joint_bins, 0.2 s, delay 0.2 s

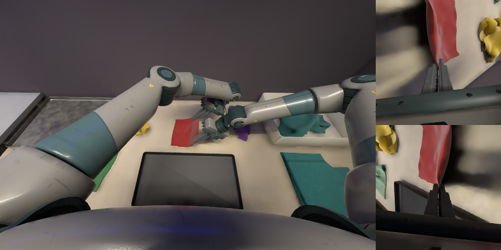R joints 82 38 -119 120 -112 27 -93, 461 -31 57, 0 61 -80, 0 -80 -61, 4. L joints 80 -16 -116 54 83 -101 -108, 607 -29 56, 1 61 -79, 0 79 61, 4. Torso joints 770. Base. Camera 129 -2 683, 56 2 -83, 3 -100 0

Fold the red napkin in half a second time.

146 120 127 133 144 151 133 10 134 140 142 147 131 140 133 12 132 128 128 128
